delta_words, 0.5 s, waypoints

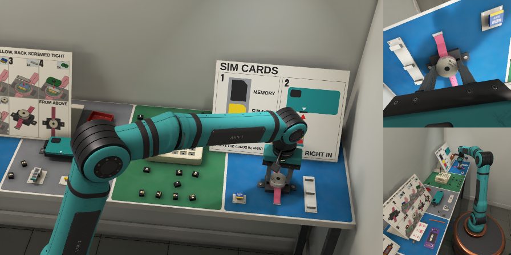R 294 1274 1113, 1 100 0, -99 1 17, 49. Camera 1312, 1 69 72, 100 -2 0

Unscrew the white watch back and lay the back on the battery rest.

R up 1 ccw 7 close 10
